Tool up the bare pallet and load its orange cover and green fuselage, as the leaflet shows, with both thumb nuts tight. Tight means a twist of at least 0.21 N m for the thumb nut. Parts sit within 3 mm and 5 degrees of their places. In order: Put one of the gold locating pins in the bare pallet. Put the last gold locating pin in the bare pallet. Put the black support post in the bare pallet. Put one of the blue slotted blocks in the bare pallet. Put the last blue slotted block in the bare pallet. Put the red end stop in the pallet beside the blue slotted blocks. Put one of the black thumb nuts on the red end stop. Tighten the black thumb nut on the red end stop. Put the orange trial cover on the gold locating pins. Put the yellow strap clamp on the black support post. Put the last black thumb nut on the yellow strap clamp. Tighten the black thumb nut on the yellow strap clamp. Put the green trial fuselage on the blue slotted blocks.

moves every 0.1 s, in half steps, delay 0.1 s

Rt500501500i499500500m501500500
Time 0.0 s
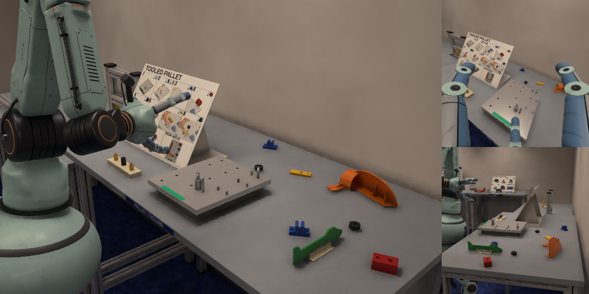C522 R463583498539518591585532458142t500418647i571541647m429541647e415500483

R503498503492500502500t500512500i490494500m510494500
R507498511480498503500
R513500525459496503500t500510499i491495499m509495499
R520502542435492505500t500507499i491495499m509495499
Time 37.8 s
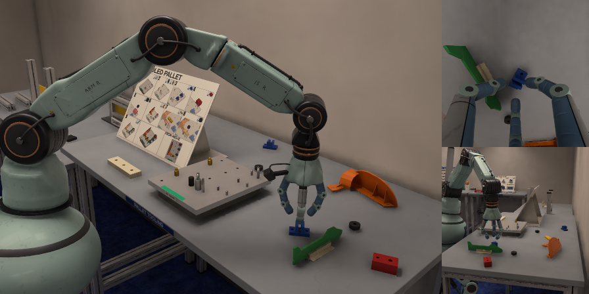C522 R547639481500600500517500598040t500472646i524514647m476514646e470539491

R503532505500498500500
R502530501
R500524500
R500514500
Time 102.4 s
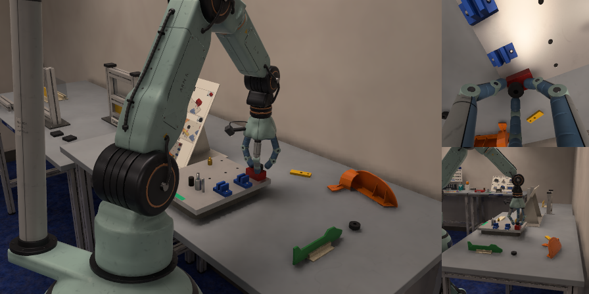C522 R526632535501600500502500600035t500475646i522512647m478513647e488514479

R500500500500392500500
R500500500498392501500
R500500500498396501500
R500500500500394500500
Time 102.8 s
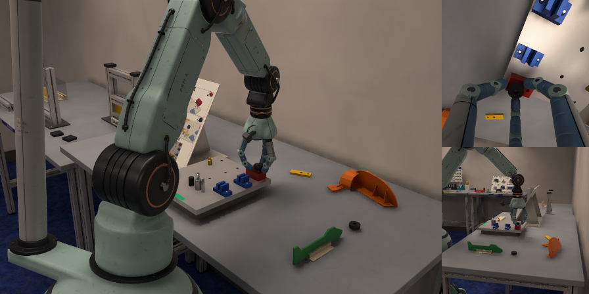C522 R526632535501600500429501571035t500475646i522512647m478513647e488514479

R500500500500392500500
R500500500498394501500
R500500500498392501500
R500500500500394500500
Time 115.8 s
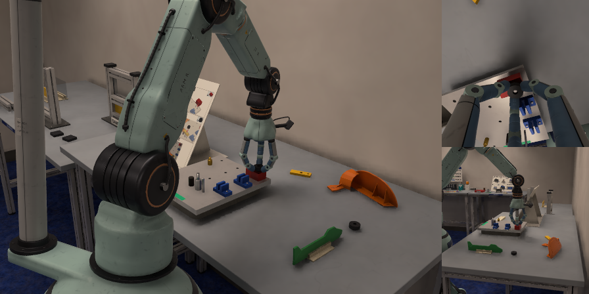C522 R525632536500600500479500402020t500481645i515509645m483508646e489515479

Rt500515492i481489488m522491487
Rt500512494i485491491m518493491
Rt500504498i494497497m506497497
Rt500499500i501501500m499500500
Rt500497500i503502500m498501500
R500500500t500497500i503502500m498502500
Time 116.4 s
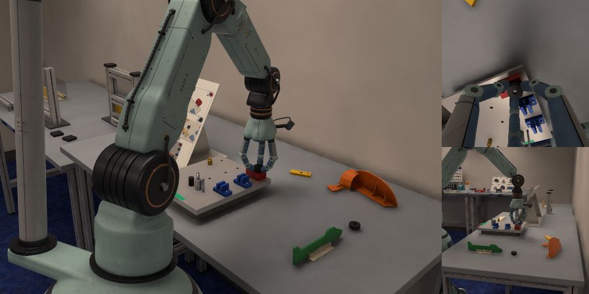C522 R526632535500600500478500402025t500479646i517510645m481508646e489515479

hold
Rt500500499
Rt500499500i502501500m498502500
R500500500500492500500i503501501m498502500
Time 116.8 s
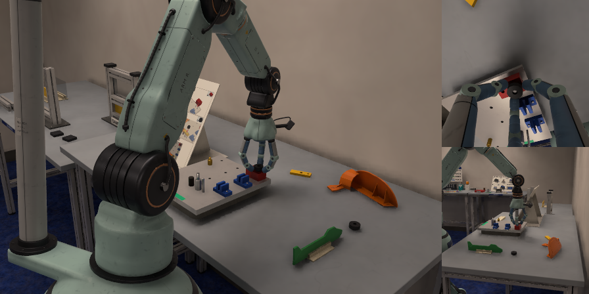C522 R526632535500600500478500402029t500477645i519512645m479510646e489515479

R500500500500454500500t500498501i503501501m498502500
R500500500500414500500t500498501m499502500
R500500500500394500500t500498501
R500500500498392501500
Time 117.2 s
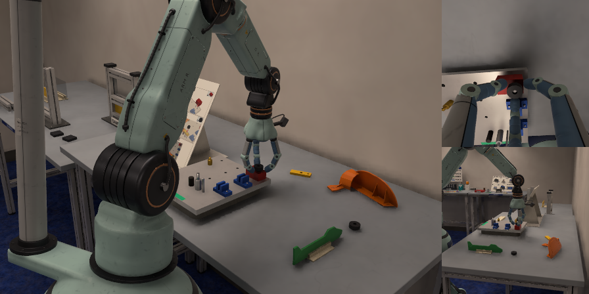C522 R526632535501600500532500405034t500475646i522512646m478513646e489515479

R500500500498392501500
R500500500500392500500
R500500500500392500500
R500500500498392501500
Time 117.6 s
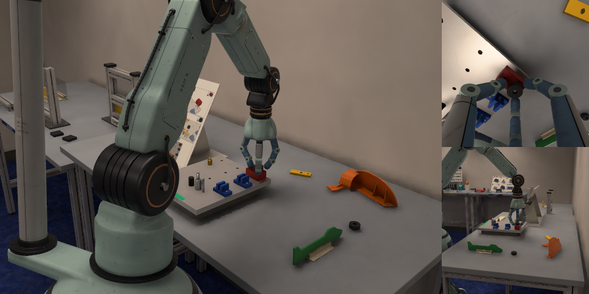C522 R526632535501600500591499459035t500474646i522512646m478513646e488515479

R500500500498392501500
R500500500501390502500
R500500500501392502500
R500500500498392501500
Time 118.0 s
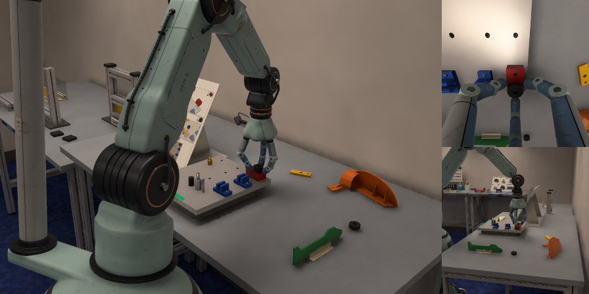C522 R526632535501600500592499538035t500474646i522512646m478513646e489515479

R500500500498392501500
R500500500500392500500
R500500500500390500500
R500500500498390501500
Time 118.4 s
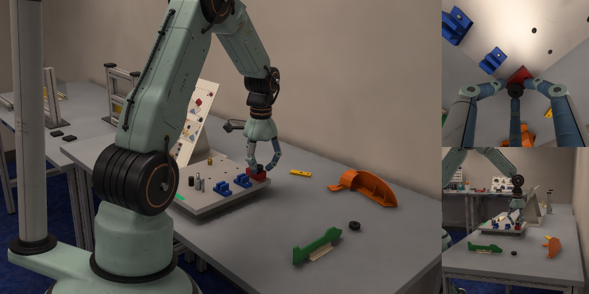C522 R526632535501600500525499597035t500474646i522512646m478513646e488514479

R500500500498392501500
R500500500498392501500
R500500500500390500500
R500500500500392500500
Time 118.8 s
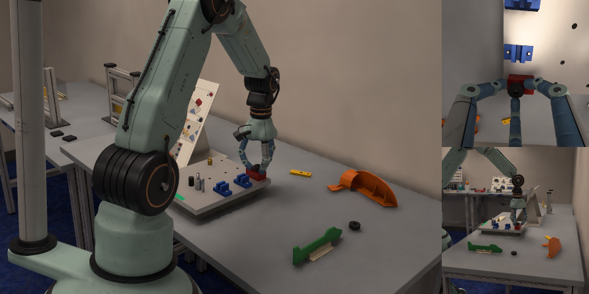C522 R526632535501600500455500589035t500474646i522512646m478513646e488515479

R500500500498392501500
R500500500498392501500
R500500500498390501500
R500498500500392500500
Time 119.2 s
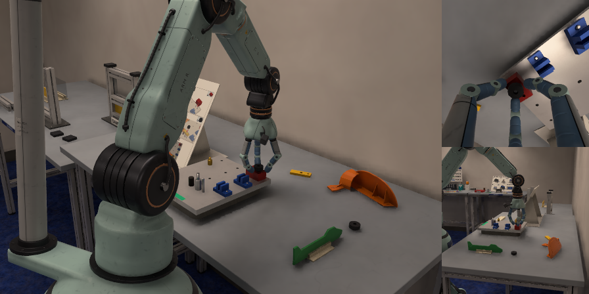C522 R526632535501600500404501528035t500474646i522512646m478513646e489515479

R498500501500392500500
R500500500500398500500
R500500500498436501500
hold
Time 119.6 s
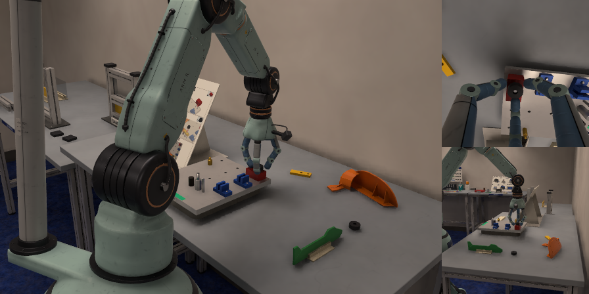C522 R526632535501600500408501462035t500474646i522512646m478513646e488515479

R500500500500496500500
hold
hold
Rt500504500i497498500m504498500
hold
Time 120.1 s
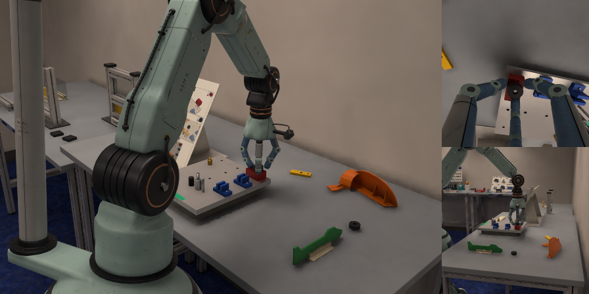C522 R526632535501600500408501460035t500474646i522512646m478513646e488515479

Rt500504500i496498500
Rt500504500i496498500m504498500
Rt500504500i496498500m504498500
Rt500501500i499500500m500499500
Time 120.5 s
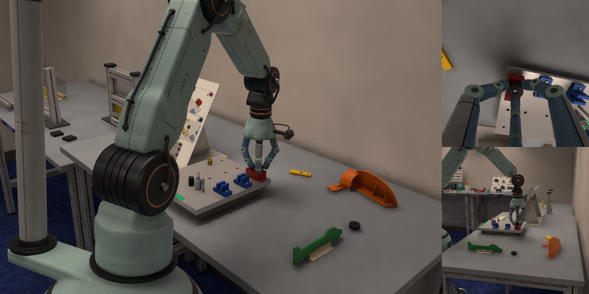C522 R526632535501600500408501460024t500480647i517510647m482510647e488515479

Rt500508496i489494494m511493494
Rt500517491i479488487m522487487
R500500500500508500500t500522488i473484481m528484481
R500500500500544500500t500522488m528485481
R500500500502582499500
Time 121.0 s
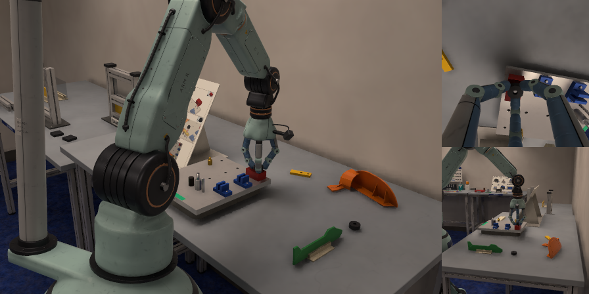C522 R526632535501600500402501482020t500482645i516507645m485511646e489515479

R500498500502600499500i473488482m526483481
R500498500500604500500i472489481
R500498500500604500500
R500498500500606500500
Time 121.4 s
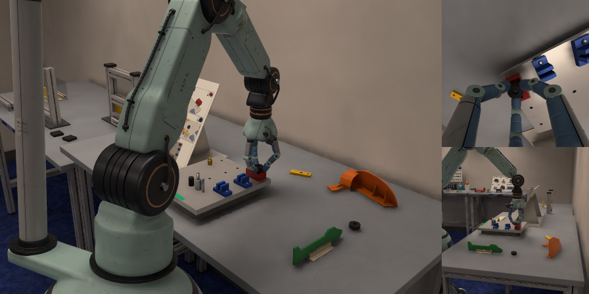C522 R526632535501600500412501548020t500482645i516507645m485511646e489515479

R500498500502604499500
R500498500502602499500
R500498500500604500500i471489482m525481481
R501498502500604500500
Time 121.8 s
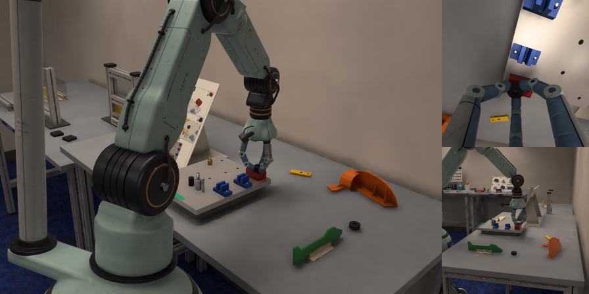C522 R525632535501600500481500598020t500482645i516507645m484510646e488515479

R501498502500606500500
R502498499502606499500
R502498499501604498500
R502498499499604498500i471490481
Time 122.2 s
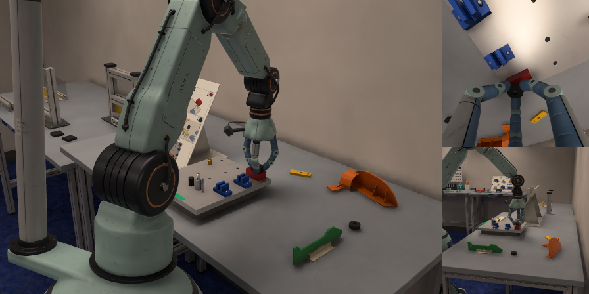C522 R525632536501600500556499583020t500482645i516507645m484510646e488515479

R502498499500592500500
R502498499502582499500
R502498499502576499500
R502498499500570500500
